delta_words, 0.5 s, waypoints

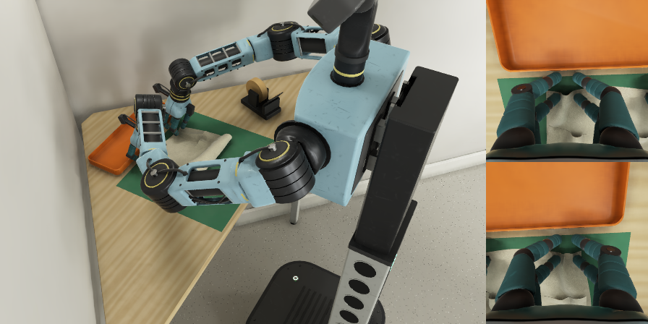R -215 1023 1136, -21 97 11, 50 1 87, 13, tips 19 -15 131, 19 14 131, -19 17 131, -19 -18 132. L -293 1024 998, -21 97 12, 50 0 86, 15, tips 19 15 131, 19 -16 131, -19 -18 131, -19 19 131. Base. Camera 1884, 0 72 69, 100 0 0

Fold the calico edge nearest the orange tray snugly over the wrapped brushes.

R left 3 down 1 near 5 tipaway 0 close 13t500510500i500489500m500491500r500511499 L right 3 down 1 away 7 tipaway 0 close 15t500491500i500509500m500507500r500493500 B500500500
